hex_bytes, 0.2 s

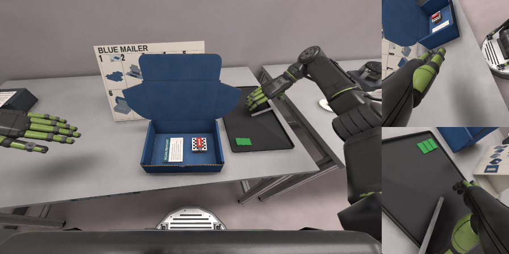R 340 442 468, 4 99 12, -95 8 -31, 96, tips 14 -36 106, 21 130 107, 4 130 109, -12 130 105, -30 122 87. L -415 325 175, -13 99 -5, -93 -14 -34, 29, tips 55 -104 74, 27 -143 97, 4 -153 102, -17 -145 98, -40 -122 85. Base. Head 0 52. Camera 1309, 0 79 61, 100 0 0

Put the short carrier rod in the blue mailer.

80C8028598008008000008068198178017F28167FF7F380E7FD7E881C8037F780D800800800800800800B23800800800800800800800800800800800800800800800800800800800800
